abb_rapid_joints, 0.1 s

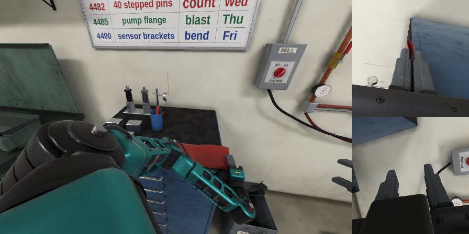R joints 106 27 -134 87 53 26 -36, 567 1 173, 33 89 -31, 24 24 94, 42. L joints 45 28 -90 82 -31 -108 -154, 521 269 4, 70 71 0, 0 1 -100, 7. Torso joints 263. Camera 92 74 467, 49 70 -51, 82 -57 0
T_ROB_R: MoveAbsJ [106.1,27.5,-134.4,86.9,53.3,25.5,-35.6], vmax, fine, tool0;
T_ROB_R: g_MoveTo 41.7;
T_ROB_L: MoveAbsJ [44.7,27.6,-90.4,82.2,-31.3,-107.6,-154.5], vmax, fine, tool0;
T_ROB_L: g_MoveTo 7.3;
Set_torso [262.9];

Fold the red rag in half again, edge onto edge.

T_ROB_L: g_MoveTo 4.8;
